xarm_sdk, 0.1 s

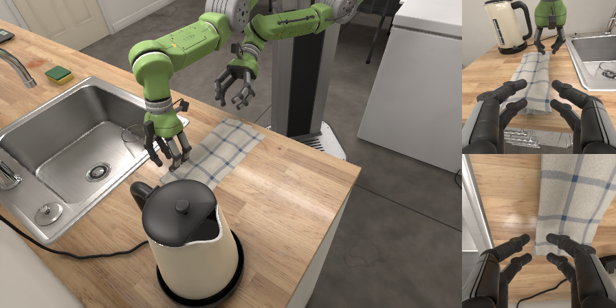R 597 -606 956, 20 -8 -98, 64 77 6, 25, tips 18 -22 147, 18 20 146, -18 20 146, -18 -20 147. L 427 -423 985, 74 -53 -42, -63 -76 -14, 39, tips 18 28 147, 18 -27 147, -18 -28 147, -18 28 147. Camera 1114 -477 1511, -67 4 -74, 15 98 -9
right.set_servo_cartesian([597.3, -605.8, 956.3, 176.3, 11.9, 139.6])
right.set_gripper_position(170)
right.move_thumb(18.4, -21.5, 146.7)
right.move_index(18.4, 19.7, 146.5)
right.move_middle(-18.4, 20.3, 146.5)
right.move_ring(-18.4, -20.5, 146.5)
left.set_servo_cartesian([427.0, -422.6, 985.0, -161.7, -64.0, -56.1])
left.set_gripper_position(263)
left.move_thumb(18.4, 27.6, 146.8)
left.move_index(18.4, -27.3, 146.8)
left.move_middle(-18.4, -27.7, 146.9)
left.move_ring(-18.4, 27.6, 146.6)

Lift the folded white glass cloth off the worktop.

right.set_servo_cartesian([587.7, -607.6, 983.1, 176.3, 11.8, 137.6])
right.set_gripper_position(331)
right.move_thumb(18.4, -32.5, 146.7)
right.move_index(18.4, 33.3, 146.1)
right.move_middle(-18.4, 32.8, 146.1)
right.move_ring(-18.4, -32.6, 146.3)
left.set_servo_cartesian([399.6, -374.8, 977.2, -161.2, -64.0, -56.3])
left.set_gripper_position(266)
left.move_thumb(18.4, 27.9, 146.8)
left.move_index(18.4, -27.8, 146.8)
left.move_middle(-18.4, -28.2, 146.9)
left.move_ring(-18.4, 28.1, 146.5)
